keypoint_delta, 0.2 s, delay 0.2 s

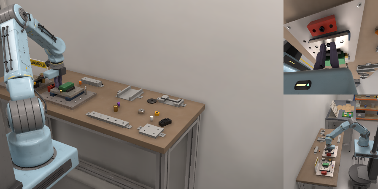R -421 685 1550, 0 100 0, 55 0 84, 13. Base. Camera 743, 0 43 90, 100 0 0

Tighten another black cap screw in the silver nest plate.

R495501501526499495474500504 B500500500
